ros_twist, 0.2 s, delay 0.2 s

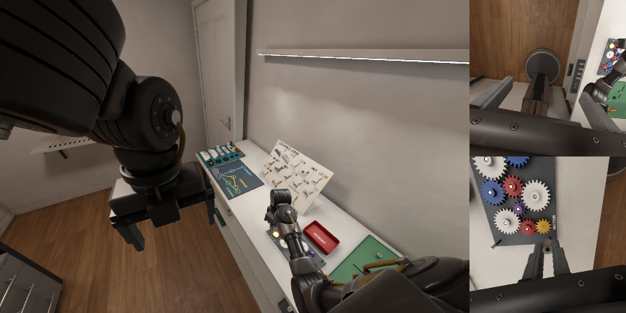R 470 -387 74, 0 0 -100, -27 96 0, 15. L 317 -1 537, 0 0 -100, 0 -100 0, 110. Base. Head -23 34. Camera 132 -34 799, 76 -32 -57, -39 -92 0

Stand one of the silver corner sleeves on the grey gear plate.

right_twist: {linear: {x: 0.000, y: 0.000, z: 0.000}, angular: {x: 0.00, y: 0.00, z: 0.00}}
right_gripper: {position: 0.000}
left_twist: {linear: {x: 0.000, y: 0.000, z: 0.000}, angular: {x: 0.00, y: 0.00, z: 0.00}}
left_gripper: {position: 0.110}
cmd_vel: {linear: {x: 0.000, y: 0.000}, angular: {z: 0.00}}
head: {pan: 0.00, tilt: 0.00}
